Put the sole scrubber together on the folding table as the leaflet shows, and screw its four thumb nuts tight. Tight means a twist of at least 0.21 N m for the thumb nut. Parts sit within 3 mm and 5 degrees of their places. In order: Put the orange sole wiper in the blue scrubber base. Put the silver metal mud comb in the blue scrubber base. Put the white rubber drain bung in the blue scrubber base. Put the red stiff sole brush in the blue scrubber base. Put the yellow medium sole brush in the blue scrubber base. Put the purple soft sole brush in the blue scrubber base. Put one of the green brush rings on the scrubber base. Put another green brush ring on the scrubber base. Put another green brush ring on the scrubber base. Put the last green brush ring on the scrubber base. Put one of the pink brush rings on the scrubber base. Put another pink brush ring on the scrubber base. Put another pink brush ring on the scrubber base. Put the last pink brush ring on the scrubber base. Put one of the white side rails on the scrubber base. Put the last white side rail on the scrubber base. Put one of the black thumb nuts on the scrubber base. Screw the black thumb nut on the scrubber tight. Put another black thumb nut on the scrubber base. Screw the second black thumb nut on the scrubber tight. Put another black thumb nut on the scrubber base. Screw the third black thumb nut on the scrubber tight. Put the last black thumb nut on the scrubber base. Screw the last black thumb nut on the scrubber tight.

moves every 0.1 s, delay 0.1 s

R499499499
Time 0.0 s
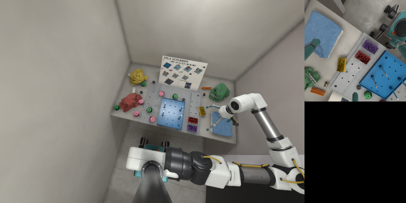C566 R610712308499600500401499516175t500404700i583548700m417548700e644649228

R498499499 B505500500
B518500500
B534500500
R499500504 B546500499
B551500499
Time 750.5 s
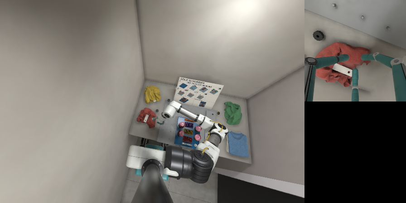C566 R509787328470595504470494405032t500477700i519511699m481511699e610709287

R484498500509477499500t500502500i498499500m502499500
R485498500509477499500t500499500
R485498500510476498500
R485498500510476498500
R486499500510476499500
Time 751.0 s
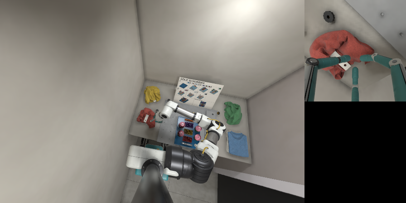C566 R504787328469595506499506400026t500480699i517510699m484509699e607708291

R486500500509477499500e496494512
R488503500509477499500
R489505501509477498500
R489508500509476498500
R490509500510476498500
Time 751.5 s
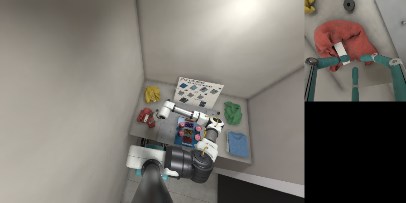C566 R498787330469595508535520408026t500480699i517510699m483510699e604706297

R490509500510476498500
R491509500510477498500
R491509500509477498500
R491508500509477498500
R491508500510477497500
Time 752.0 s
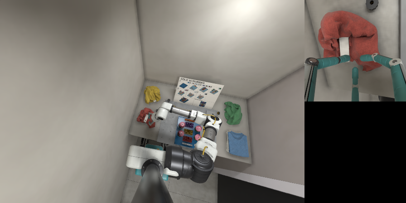C566 R495791330469594511560528426026t500480699i517510699m483510699e602705299

R491508500510477498500
R491508499509478498500
R492507500508480498500e495494508
R493506500507484498500
R494505500506486499500
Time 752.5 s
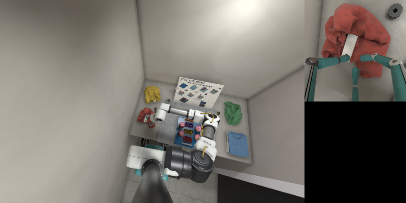C566 R491794331468594513582534455026t500480699i517510699m483510699e598703303

R495504499504490499500
R496502499503492499500
R497501499
hold
hold
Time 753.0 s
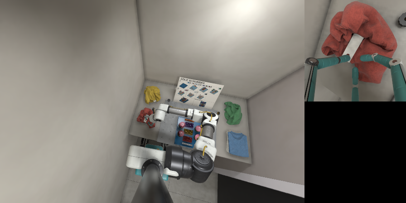C566 R490796331467594513587535467026t500480699i517510699m483510699e598703304

hold
Rt500489500i492496500m507496500
Rt500488501
Rt500487501
Rt500487500
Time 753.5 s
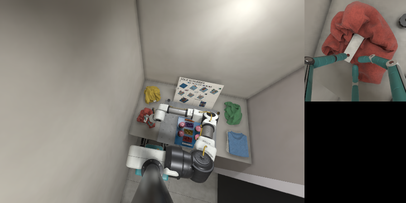C566 R490796331467594513588535467024t500469700i510506699m489506699e597703304

Rt500488499
Rt500489499
hold
hold
hold
